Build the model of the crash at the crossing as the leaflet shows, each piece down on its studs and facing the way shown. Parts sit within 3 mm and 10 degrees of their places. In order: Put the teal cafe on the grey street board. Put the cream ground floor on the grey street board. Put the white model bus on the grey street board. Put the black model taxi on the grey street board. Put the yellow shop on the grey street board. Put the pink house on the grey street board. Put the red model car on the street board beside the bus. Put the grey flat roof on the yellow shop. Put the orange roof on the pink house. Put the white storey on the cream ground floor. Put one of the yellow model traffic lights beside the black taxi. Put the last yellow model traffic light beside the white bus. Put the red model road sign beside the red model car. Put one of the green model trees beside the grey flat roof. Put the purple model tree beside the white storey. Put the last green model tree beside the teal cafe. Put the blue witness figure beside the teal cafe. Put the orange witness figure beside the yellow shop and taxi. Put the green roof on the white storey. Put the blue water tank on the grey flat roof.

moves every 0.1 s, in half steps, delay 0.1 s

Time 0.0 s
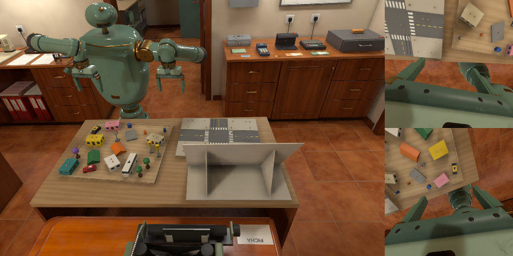C538 R366641515500600500403500522110e303588551 L469648516500600500402500522110e506622571

hold
B501503502
B505511506
B511521512
B515530518
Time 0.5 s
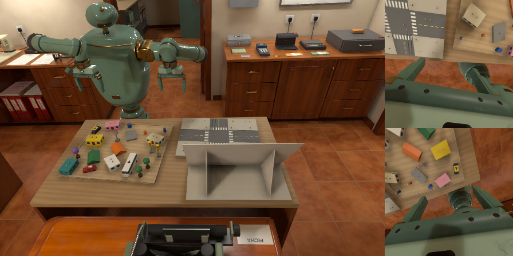C538 R369641514501600500402501521110e306588549 L472648516500600500402500521110e508622571

L505504497 B519539522
R502500501 L502500501 B522546526
B523549529
B524551529
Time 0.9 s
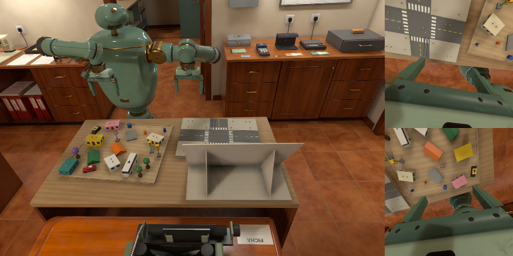C538 R393642501501600500401500514110e324589533 L496648511500600500401500514110e525622568

R499498502 B524550528
B522547527
B519541524
B516533519
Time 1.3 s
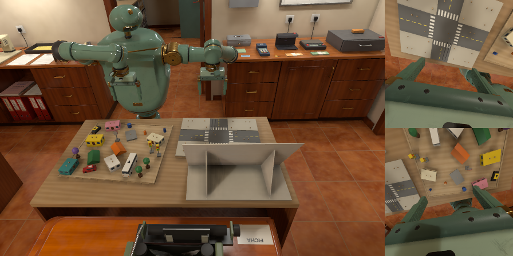C538 R422642488500600501400500506110e351589515 L523649507500600500400500506110e548622567

B512524514
B506513507
hold
hold
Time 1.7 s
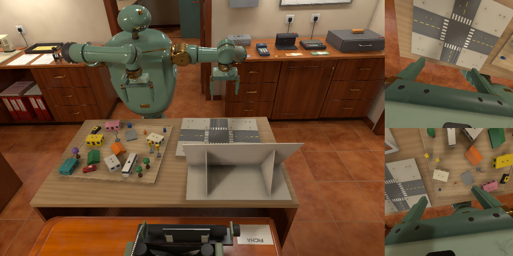C538 R434642484500600501400500503110e365588507 L535649506499600500400499502110e560622567

hold
hold
hold
hold
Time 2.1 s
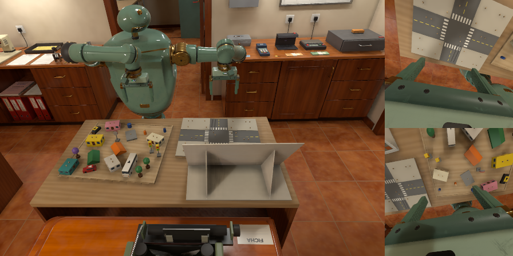C538 R434642484500600501400500503110e365588507 L534649506500600500400500502110e560622567

hold
R487504495502506501480
R472512487502516501500
R447524474504530499500
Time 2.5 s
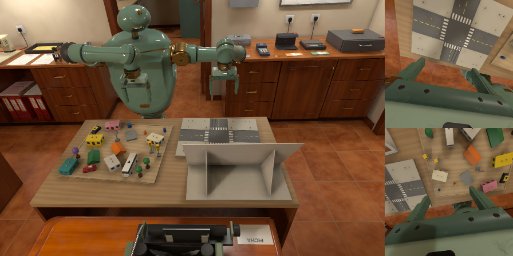C538 R432642484500600501400500506090e364589507 L534648506500600500400500502110e560622567

R427532464507542498500
R414538459509548498500
R410540456509550498500
R411542454509552496500
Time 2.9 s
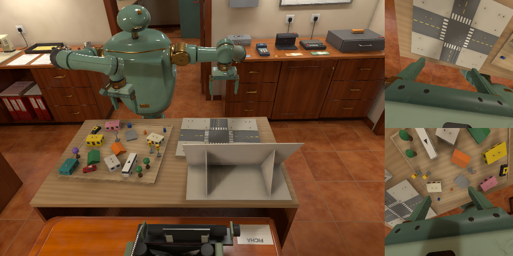C538 R416649476503600506407500536090e352594505 L534648506500600500400500502110e560622567

R411540454510552494500
R411540454508552494500
R411540454505552495500
R411542452505552495500
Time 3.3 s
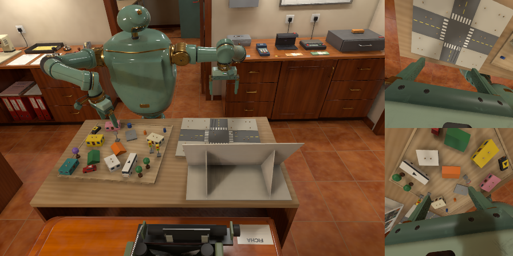C538 R396659466510599510428500569090e337602506 L534648506500600500400500502110e560622567

R413540453506550493500
R411542452504552491500
R411540452504552491500
R412540450502552492500
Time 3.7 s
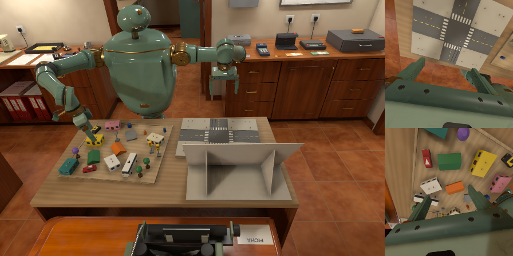C538 R377668456520598509460500591090e325610509 L534648506500600500400500502110e560622567

R414540449502552492500
R414540451500550492500
R417538452500548492500
R431530462498540493500
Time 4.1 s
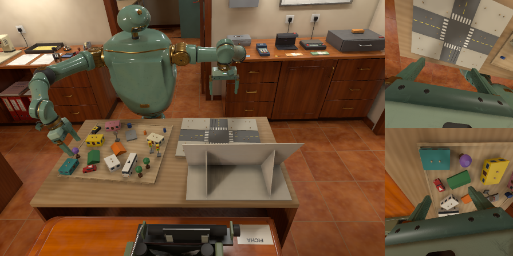C538 R358677446528596501496500600090e319617512 L534648506500600500400500502110e560622567

R453522473497528495500
R475510485499514498500
R491502494
R501498498500502500500
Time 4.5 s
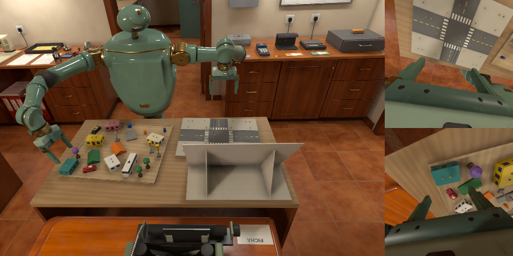C538 R349681441531595496514500599090e317622513 L534648506500600500400500502110e560622567

hold
hold
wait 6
R495506505
R490514506
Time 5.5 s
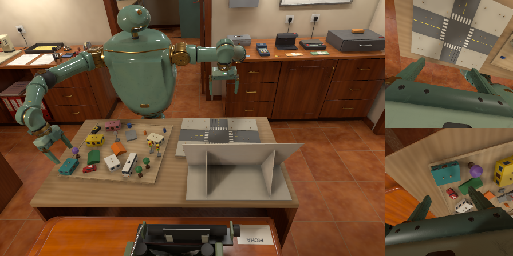C538 R349681440531595496515500599090e318622513 L534648506500600500400500502110e560622567

R490530506
R493544502
R498552501
R499552502
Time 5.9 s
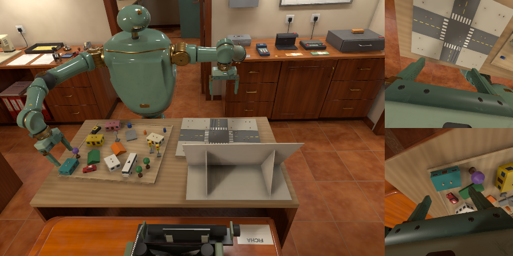C538 R347687441531595496515500599090e317625514 L534648506500600500400500502110e560622567

R500548500
R500542500
R499530502
R500518500
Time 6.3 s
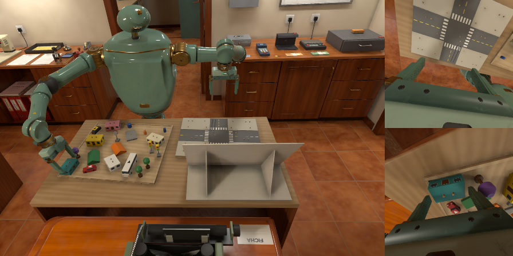C538 R347698441531595496515499599090e319630513 L534648506500600500400500502110e560622567

R500508500
hold
hold
R499498502498500499478
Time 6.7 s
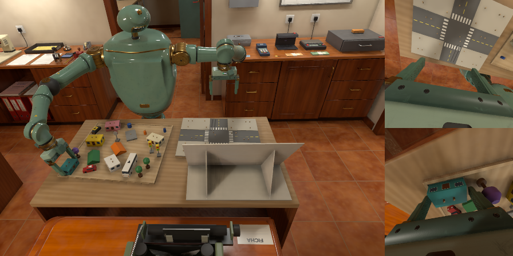C538 R347700441531595496515500599090e319632513 L534648506500600500400500502110e560622567

hold
hold
hold
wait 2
R500486500
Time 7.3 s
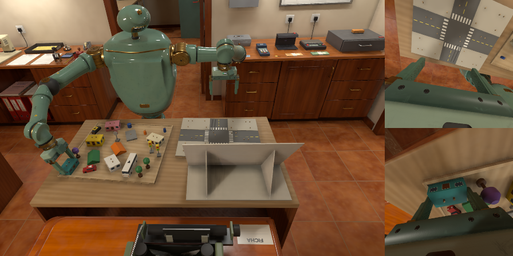C538 R347700441531595495515500599077e318632513 L534648506500600500400500502110e560622567

R500466500
R500436500
R499414502
R499398502
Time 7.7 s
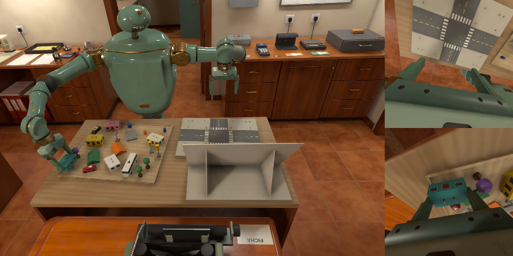C538 R347691441531595495515501599077e317628514 L534648506500600500400500502110e560622567

R499392504502500501500
R499390502
R499392502
R499396502
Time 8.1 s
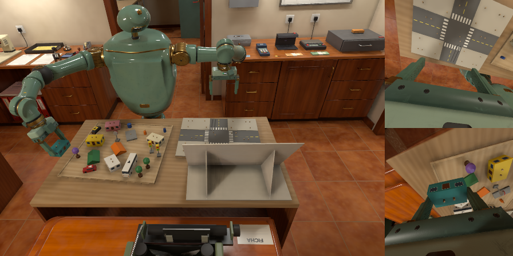C538 R347668441531595495515500599077e315617515 L534648506500600500400500502110e560622567

R499406502
R500432500
R500458500
R500480500
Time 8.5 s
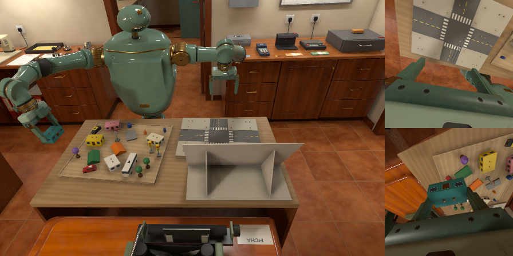C538 R347651441531595495515500599077e317607515 L534648506500600500400500502110e560622567

hold
hold
hold
B500503500
B500508500
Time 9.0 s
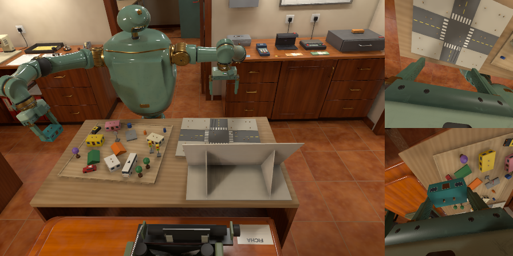C538 R347649441531595495515500599077e318606514 L534648506500600500400500502110e560622567

B500514500
B500520500
B500526500
B500531500
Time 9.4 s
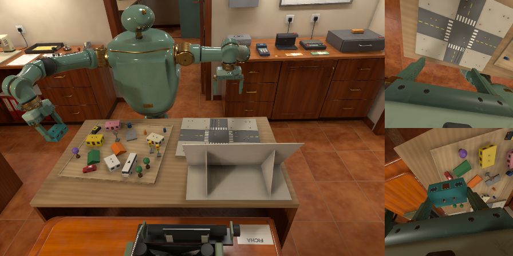C538 R354649441531595495515500599077e324606514 L541648506500600500400500502110e565622567

B500536500
B500540500
B500545500
B501548500
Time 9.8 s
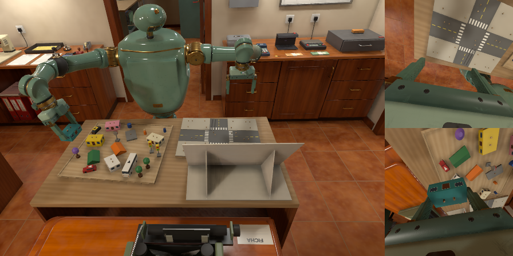C538 R370649441531595495515500599077e339606514 L557648505500600500400500502110e580622566

B501552500
B500555500
B500557500
B500558500
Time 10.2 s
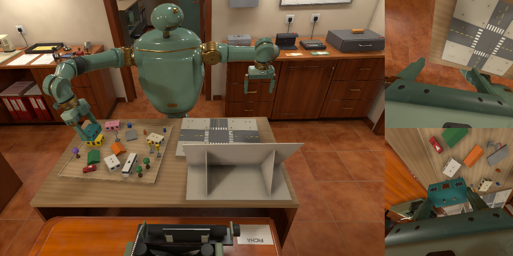C538 R393649440531595496515500599077e361606513 L579648504500600500400500502110e602622565

B500560500
B500561500
B500560500
B500560500
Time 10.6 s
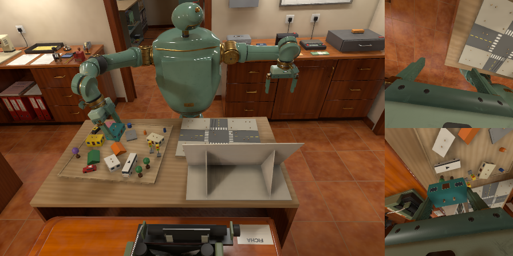C538 R419649439531595496515500599077e386606512 L605648504500600500400500502110e627622565

R499498502 B500559500
B500557500
B500554500
B500551500
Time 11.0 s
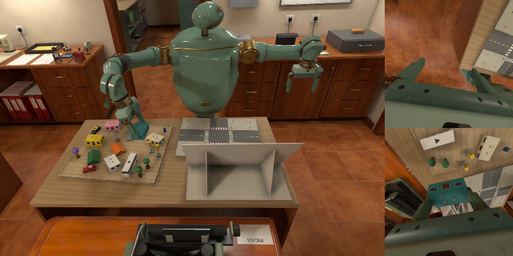C538 R444649438531595495515500599077e411606511 L630649503500600500400500502110e653622564

B500547500
B501544500
B501539500
B500534500
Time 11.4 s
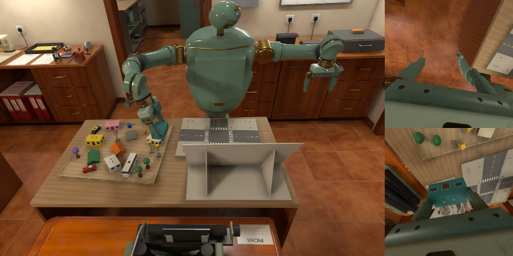C538 R463649437531595495515500599077e432606511 L650648502500600500400500502110e673622563

B500529500
B500524500
B500518500
B500512500
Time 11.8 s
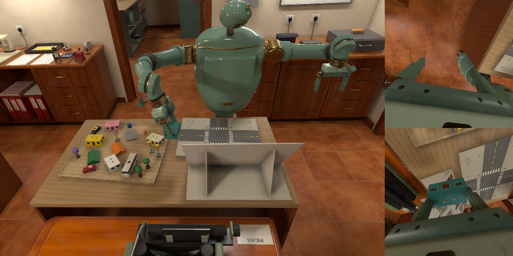C538 R475649437531595495515500599077e445606510 L662649502500600500400500502110e686622563

B500506500
hold
hold
hold
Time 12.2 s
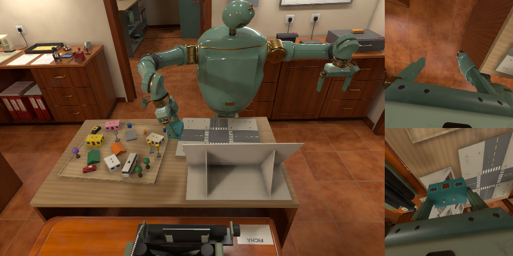C538 R477649437531595495515500599077e448606510 L664648502500600500400500502110e689622563

hold
R510502511500496500500
R521508522500488500500
R540518537500478500500
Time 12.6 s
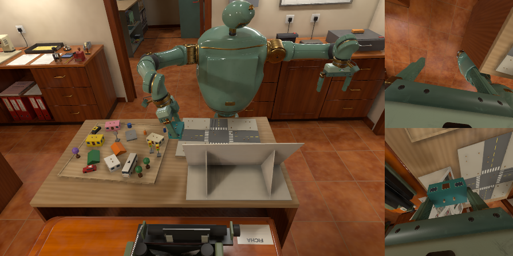C538 R478650438531595496513500599077e447606510 L664648502500600500400500502110e689622563

R559524552500472500500
R568528563500466500500
R572530566500462500500
R574532567501462498500
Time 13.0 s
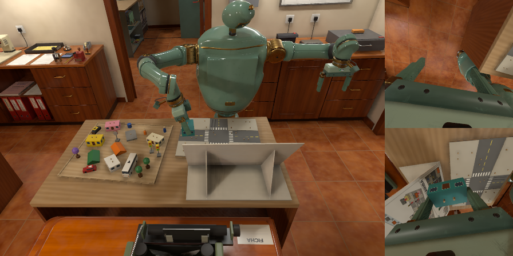C538 R491655449530595502491500600077e444608513 L664648502500600500400500502110e689622563

R576532567501462498500
R574532567500462500500
R573532569502462501500
R574532567502462501500
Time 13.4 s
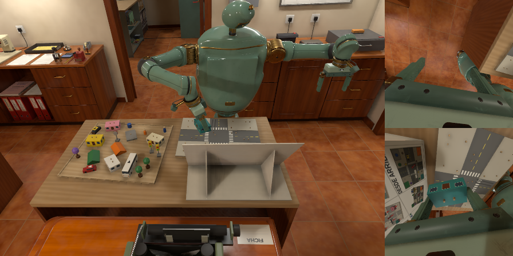C538 R507663463529595511463500593077e444611512 L664648502500600500400500502110e689622563

R574532567501462498500
R574532567501462498500
R574530567500462500500
R574532567500464500500
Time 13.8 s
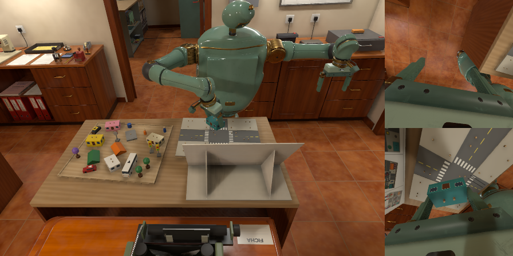C538 R523670477524595519439500579077e449614508 L664648502500600500400500502110e689622563

R572532566501464498500
R572532566501462498500
R572532566500462500500
R572532566500462500500
